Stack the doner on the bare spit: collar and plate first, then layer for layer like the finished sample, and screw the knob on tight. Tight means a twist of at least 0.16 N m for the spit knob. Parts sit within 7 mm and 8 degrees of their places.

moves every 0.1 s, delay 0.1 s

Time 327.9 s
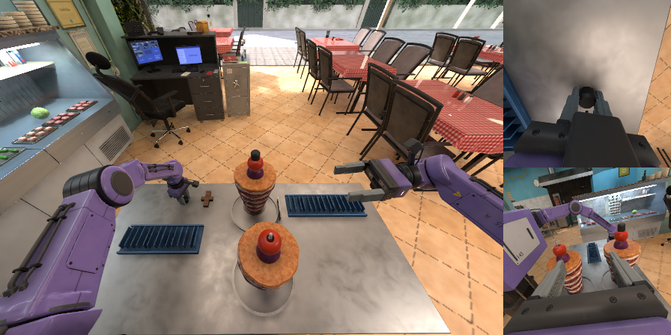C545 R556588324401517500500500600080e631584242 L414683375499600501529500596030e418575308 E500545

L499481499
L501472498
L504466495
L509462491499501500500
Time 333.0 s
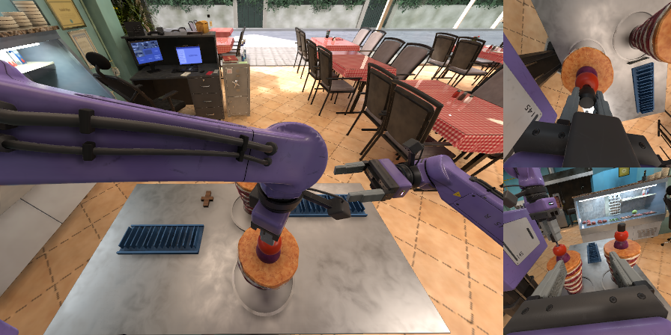C545 R556588324401517500500500600080e631584242 L507593293499600501551500586030e435510261 E500545

hold
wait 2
L500500500
L500501500
L500503500
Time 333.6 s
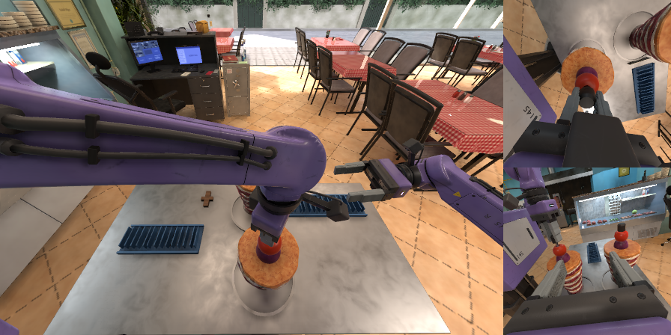C545 R556588324401517500500500600080e631584242 L507594293499600501551500586030e435510261 E500545

L500505500
L500504500
L500503500
hold
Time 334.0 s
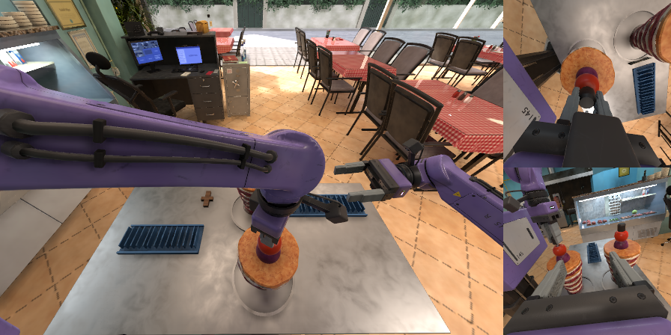C545 R556588324401517500500500600080e631584242 L507595293499600501551500586030e435510261 E500545

hold
hold
hold
L500501501
L500503501
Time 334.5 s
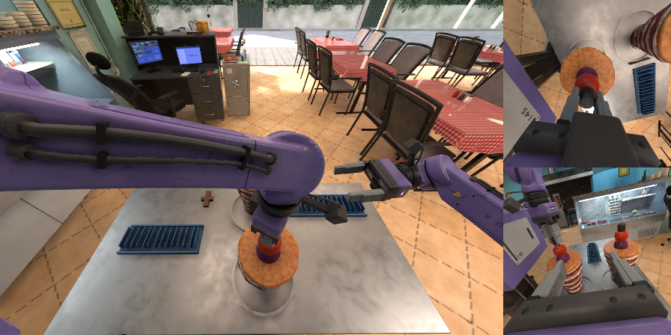C545 R556588324401517500500500600080e631584242 L507596293499600501551500586030e435510261 E500545

L500504501
L500503501
L500504501e499502504
hold
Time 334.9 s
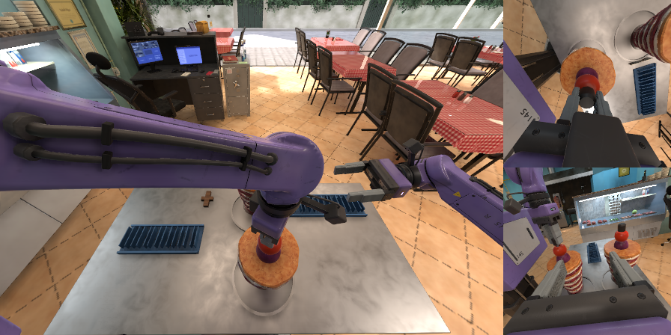C545 R556588324401517501500500600080e631584243 L507596293499600501551500586030e436511262 E500545

hold
hold
L500504501500520500500
L500504501500540500500
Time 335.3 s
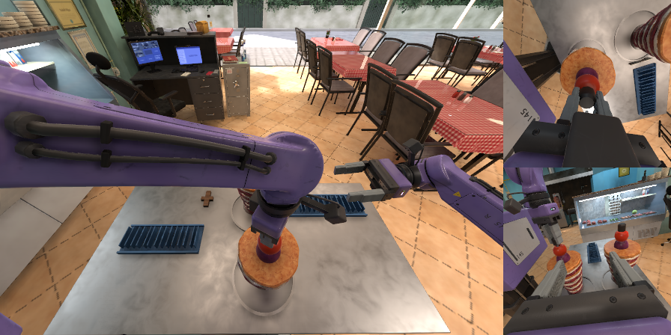C545 R556588324401517501500500600080e631584243 L507596293499600501552500585030e435511263 E500545

L500504501500554500500e485515532
L500504501500556500500e484518535
L500504501500556500500e485520534
L500503501499556500500e488521532
